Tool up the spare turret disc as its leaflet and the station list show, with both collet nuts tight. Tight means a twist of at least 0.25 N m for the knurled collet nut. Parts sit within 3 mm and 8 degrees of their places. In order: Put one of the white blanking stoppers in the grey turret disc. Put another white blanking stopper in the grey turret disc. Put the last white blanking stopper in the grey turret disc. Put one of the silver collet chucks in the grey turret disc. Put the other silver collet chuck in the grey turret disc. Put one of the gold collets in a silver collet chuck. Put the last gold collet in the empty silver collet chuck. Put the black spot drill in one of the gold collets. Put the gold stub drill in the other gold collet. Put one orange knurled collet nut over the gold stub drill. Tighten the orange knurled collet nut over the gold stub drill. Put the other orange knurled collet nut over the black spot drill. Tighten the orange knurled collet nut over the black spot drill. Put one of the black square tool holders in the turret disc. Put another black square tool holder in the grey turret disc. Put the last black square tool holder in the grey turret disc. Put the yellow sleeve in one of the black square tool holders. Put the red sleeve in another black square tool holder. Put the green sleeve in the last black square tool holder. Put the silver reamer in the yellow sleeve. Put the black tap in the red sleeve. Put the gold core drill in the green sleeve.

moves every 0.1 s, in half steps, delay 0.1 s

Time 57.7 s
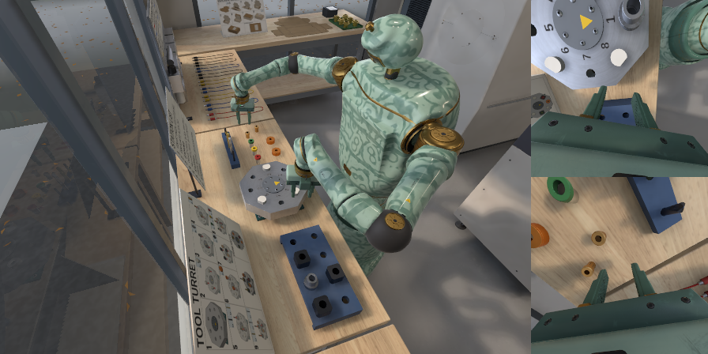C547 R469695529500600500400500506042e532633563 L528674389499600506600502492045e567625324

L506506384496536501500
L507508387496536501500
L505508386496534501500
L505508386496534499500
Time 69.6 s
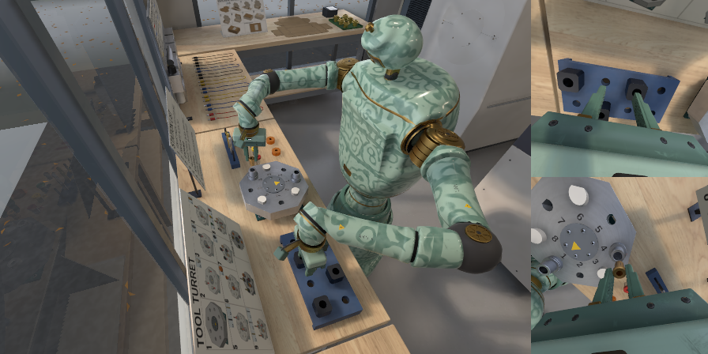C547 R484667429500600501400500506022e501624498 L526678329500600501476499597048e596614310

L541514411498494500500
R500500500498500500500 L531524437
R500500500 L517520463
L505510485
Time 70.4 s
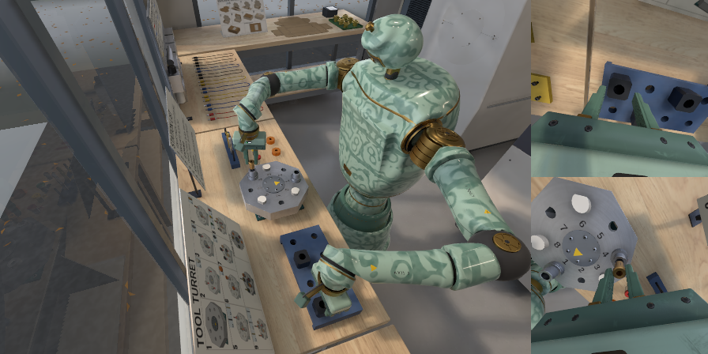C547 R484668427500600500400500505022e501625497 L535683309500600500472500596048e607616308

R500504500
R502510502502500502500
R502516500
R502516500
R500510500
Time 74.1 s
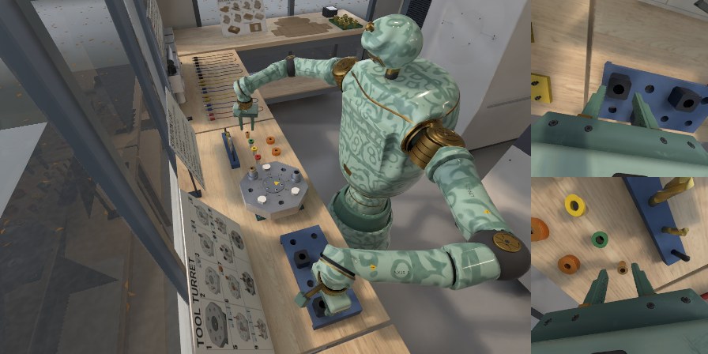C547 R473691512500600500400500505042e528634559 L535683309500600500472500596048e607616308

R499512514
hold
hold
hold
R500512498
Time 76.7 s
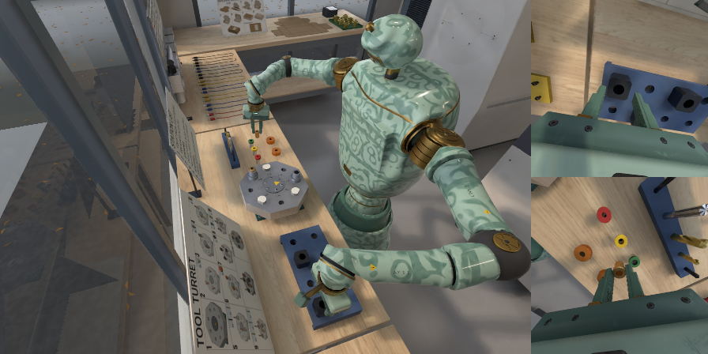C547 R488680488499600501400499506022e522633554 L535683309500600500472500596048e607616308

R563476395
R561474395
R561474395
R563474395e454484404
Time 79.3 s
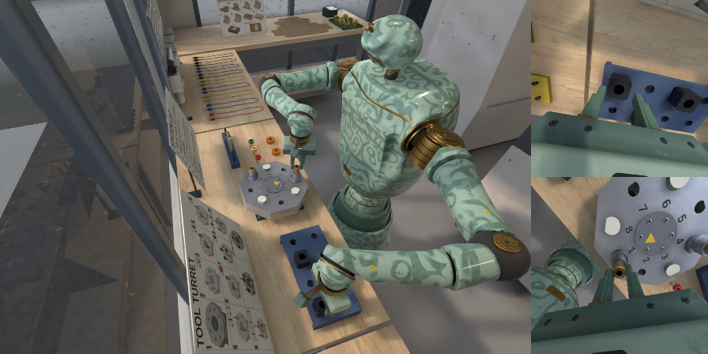C547 R526672424499600501400499505022e502624491 L535683309500600500472500596048e607617308

R502528502
R502524502
R502514500
R500504500
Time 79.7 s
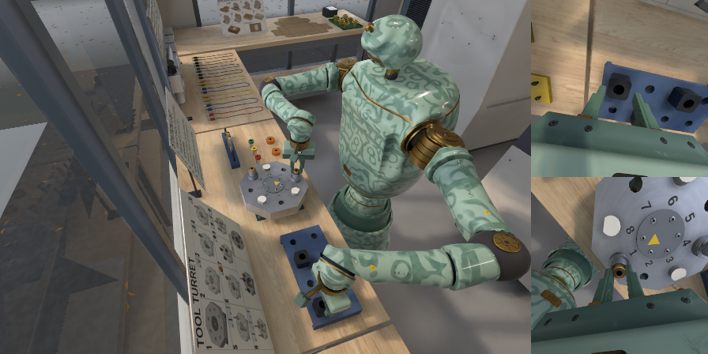C547 R526677424500600501400500505022e502628491 L535683309500600500472500596048e607617308

hold
hold
R500502500500500500511
hold
hold
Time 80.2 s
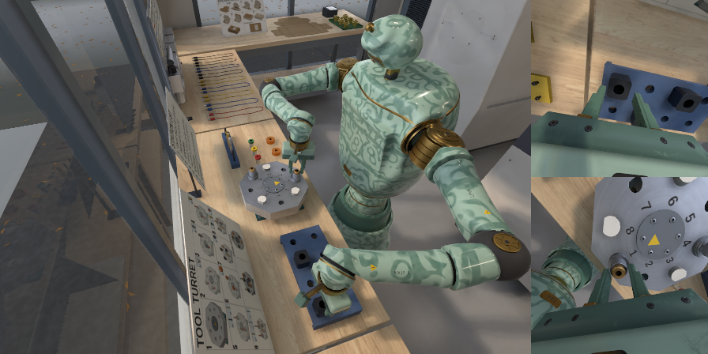C547 R526677424500600501400500505033e502629492 L535683309500600500472500596048e607617308

hold
R499486506
R491466514e496482516
R470460534
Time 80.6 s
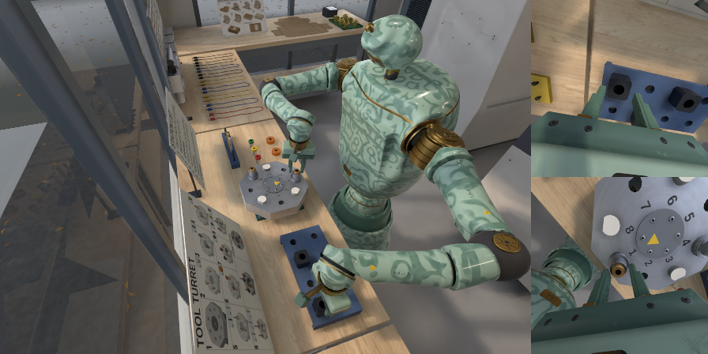C547 R526676424500600501400500505033e502628492 L535683309500600500472500596048e607617308

R445472561
R428486582
R422494591e508510602
R420500593e516518600
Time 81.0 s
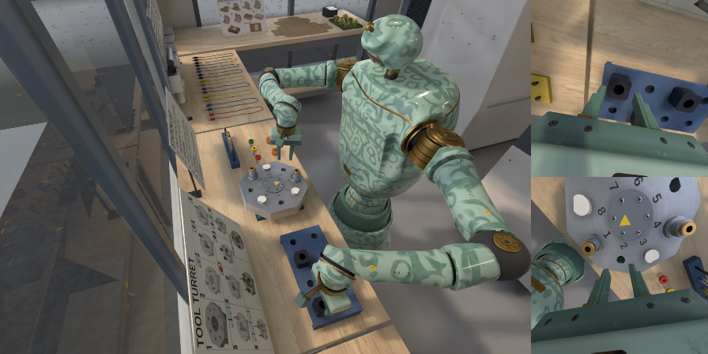C547 R513671438500600500400500505033e501625506 L535683309500600500472500596048e607616308

R420504593
R420504593
R420504591 L502500500
R420504591
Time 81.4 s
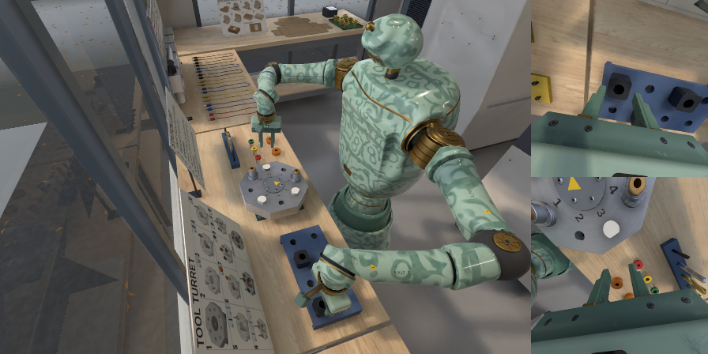C547 R496672457500600500400500505033e505628526 L535683309500600500472500596048e607616308

R420504593e528514558
R420502593e526512549
R420502593e522510538
R420502591
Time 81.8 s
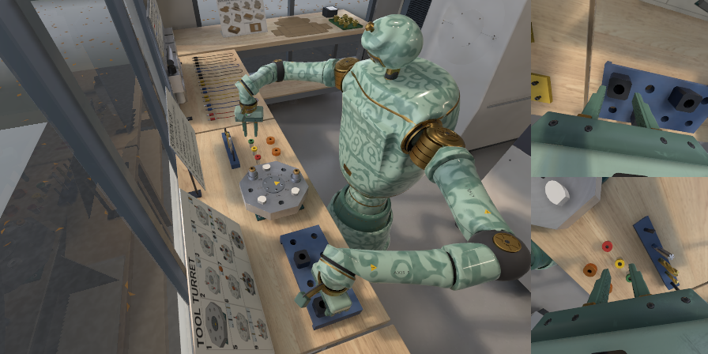C547 R479672477500600500400500505033e511630539 L535683309500600500472500596048e607616308

R420504591
R420504591
R420506591
R421516589
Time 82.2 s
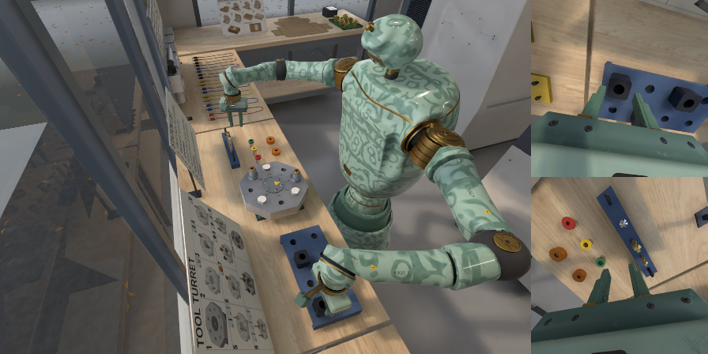C547 R461673496501600500400501505033e514632543 L535683309500600500472500596048e607616308

R424530583
R440544564
R465554537
R486546515
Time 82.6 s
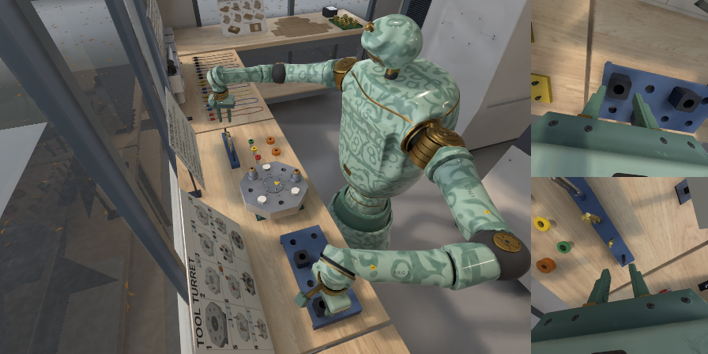C547 R447681512501600500400501505033e513634541 L535683309500600500472500596048e607616308

R495522503
hold
hold
hold
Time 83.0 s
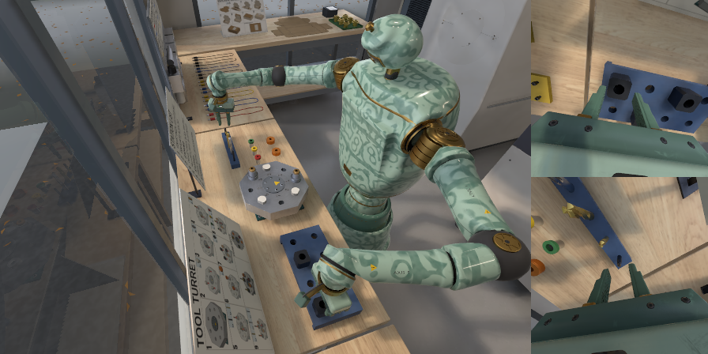C547 R446685513500600500400500505033e513637540 L535683309500600500472500596048e607616308

R499520496500502500496
R497540493
R499546496500500500500
R500540498
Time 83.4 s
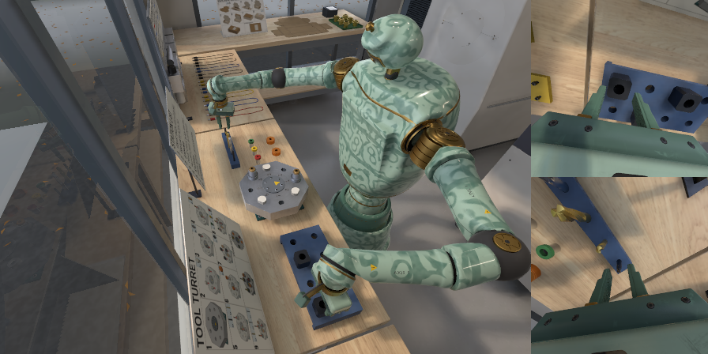C547 R446691512500600500400500506029e513639538 L535683309500600500472500596048e607616308

R502524500
hold
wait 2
R500500500500500500471
hold
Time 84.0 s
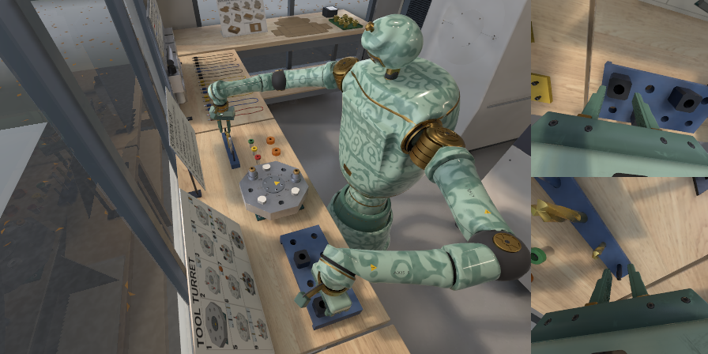C547 R446695512500600500400500506029e514641538 L535683309500600500472500596048e607616308

hold
hold
R500494500
R502474500
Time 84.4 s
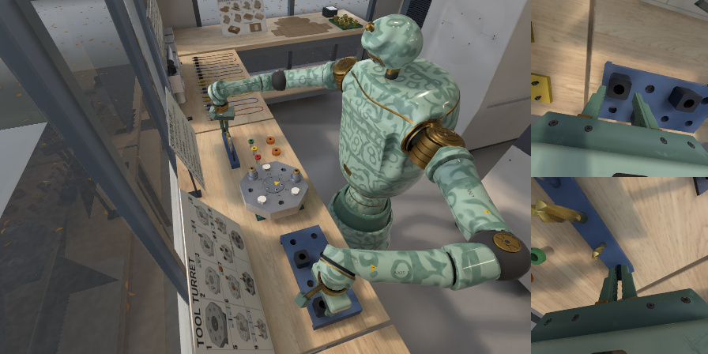C547 R446695512500600500400500506009e513641538 L535683309500600500472500596048e607616308

R502448500
R503422495
R507406487
R515402469
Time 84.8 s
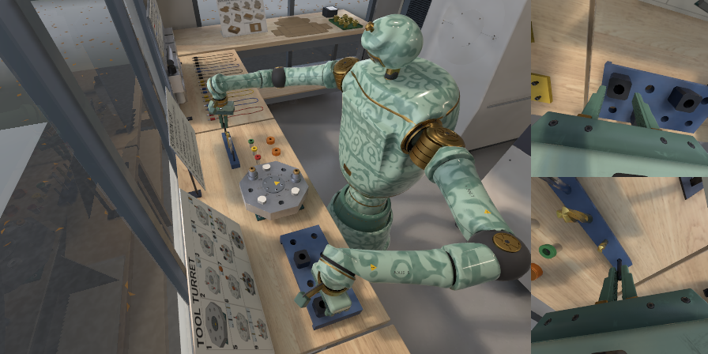C547 R446685512500600500400500506009e513637539 L535683309500600500472500596048e607616308

R524408450
R532428429
R540448413
R545466401
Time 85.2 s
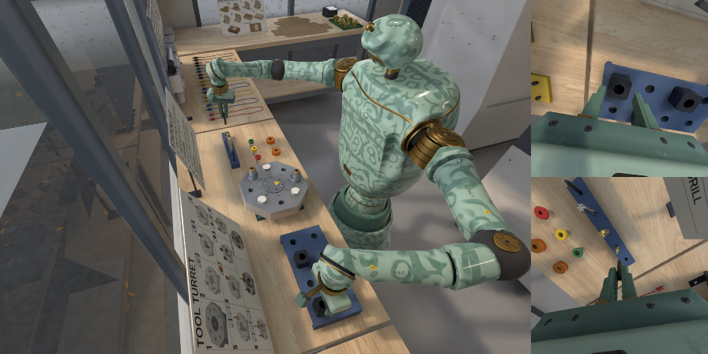C547 R450667502499600500400499506009e511629538 L535683309500600500472500596048e607616308

R548480398
R548486398
R548486396
R548486396
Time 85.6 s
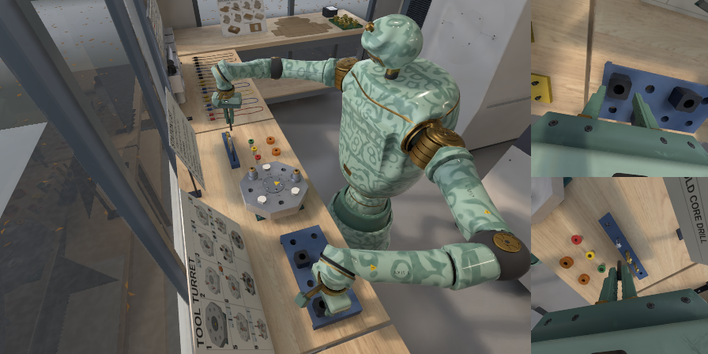C547 R460662481500600501400500506009e507625533 L535683309500600500472500596048e607616308

R548486398
R548486398e481490438
R548486398
R545488399
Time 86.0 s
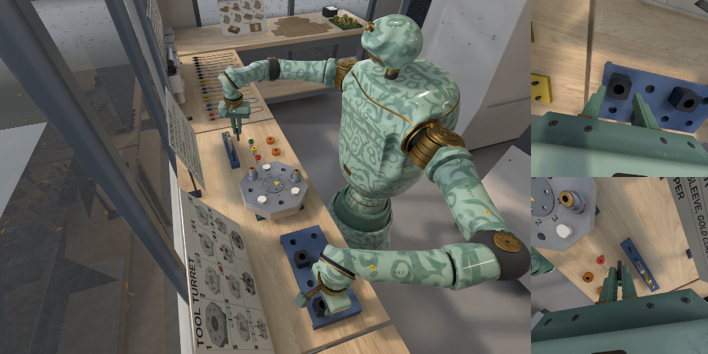C547 R470659459500600501400500506009e503621521 L535683309500600500472500596048e607616308

R545488399
R545496401
R543506407
R531522433e500518445
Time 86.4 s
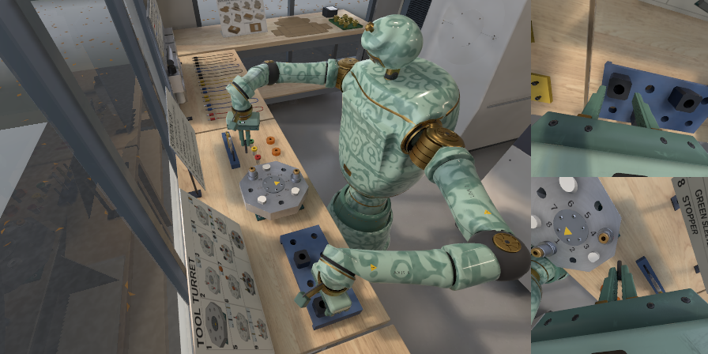C547 R480657438500600501400500506009e501618505 L535683309500600500472500596048e607617308

R519532463
R507524487
R502508498
R502500500
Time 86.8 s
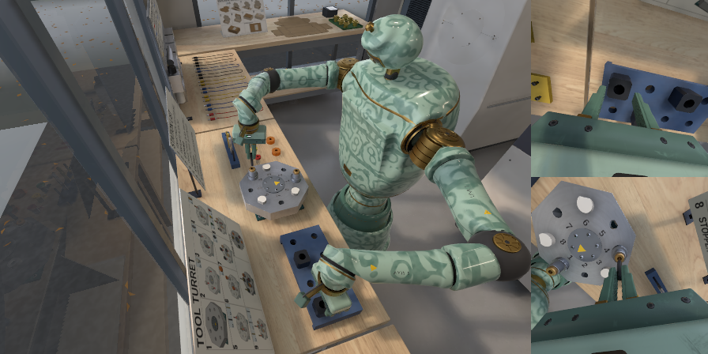C547 R484662428500600501400500506009e501621496 L535683309500600500472500596048e607616308

hold
R500500500
R500508498
R498514498498500498500
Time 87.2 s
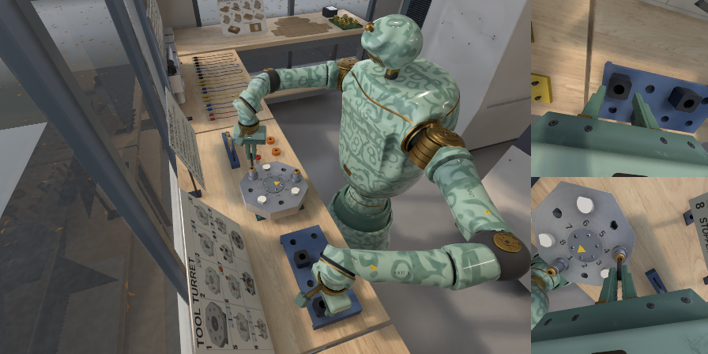C547 R484663428500600501400500506009e501621497 L535683309500600500472500596048e607616308

R498516498
R500516500
hold
hold
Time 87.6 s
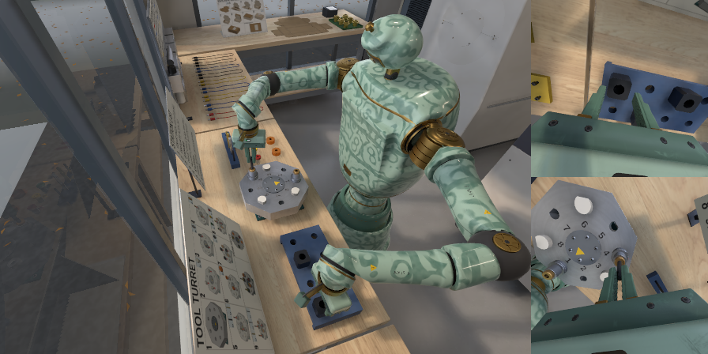C547 R484667427501600500400501506009e501624496 L535683309500600500472500596048e607616308

hold
R502510500
R500522502
R500528502
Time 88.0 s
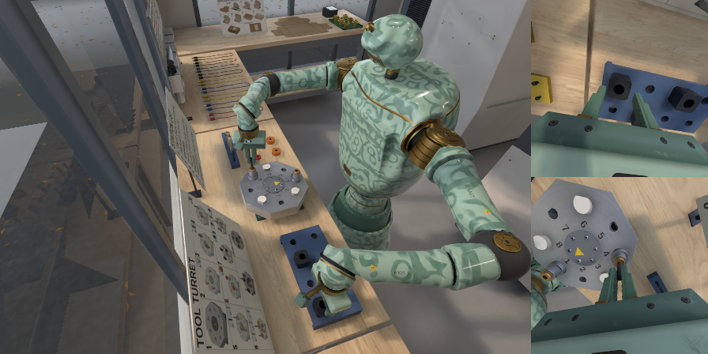C547 R484668427501600500400501506009e501625496 L535683309500600500472500596048e607616308

R500528500
R502526500
R502524500
R502514500
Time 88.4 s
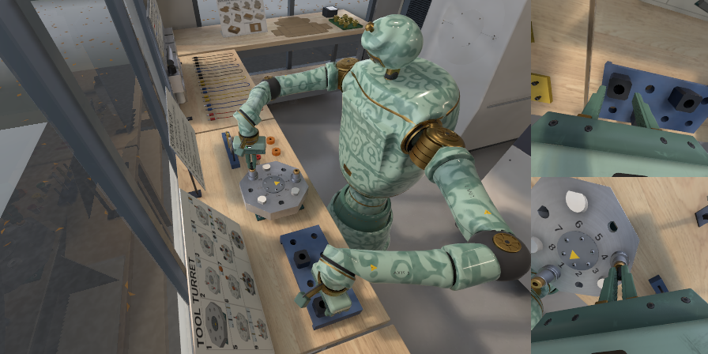C547 R484674427501600500400501506009e502629497 L535683309500600500472500596048e607616308

hold
hold
R502504502500500500520
hold
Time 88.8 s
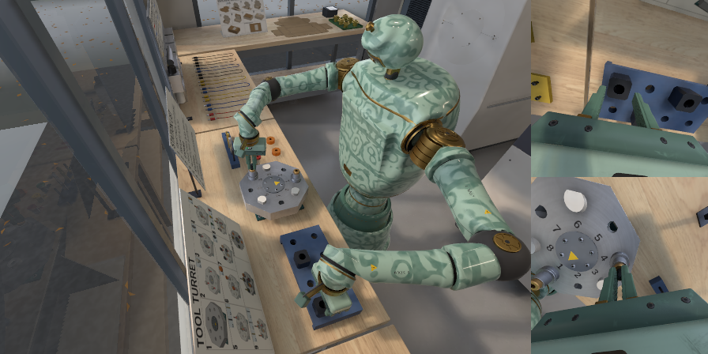C547 R484675427501600500400501506011e502630497 L535683309500600500472500596048e607616308

hold
hold
R500494500
R500474500
R499454506
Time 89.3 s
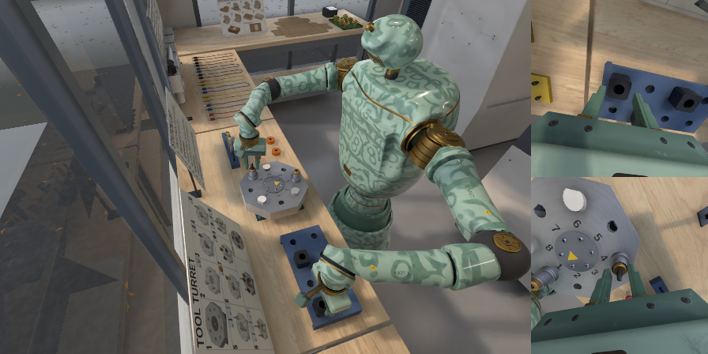C547 R484675427501600500400501506029e502630497 L535683309500600500472500596048e607616308

R487452532
R471462563
R460482587e502498566
R456498597e506512573
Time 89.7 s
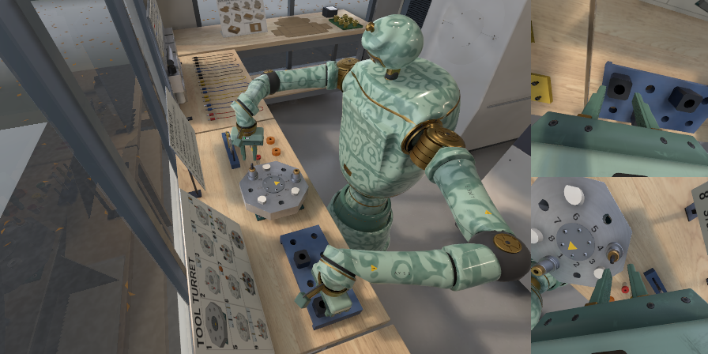C547 R481667434501600500400501506029e501624502 L535683309500600500472500596048e607616308

R455510601e510518572
R455512601502500500500
R455514601
R455514601
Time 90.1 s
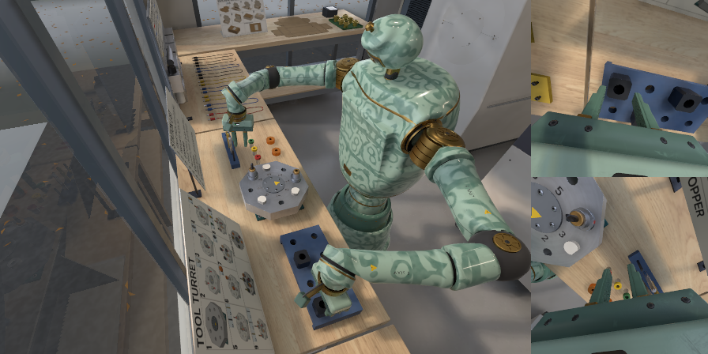C547 R471668455501600500400501506029e503627518 L535683309500600500472500596048e607616308

R455514601
R455512599
R455514599
R455518599502500502500
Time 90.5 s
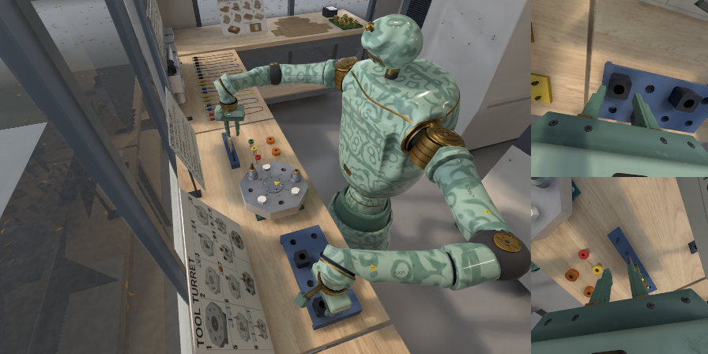C547 R461671476501600500400501506029e507630530 L535683309500600500472500596048e607616308

R458524597e516522528
R460530587
R472540561
R484542533
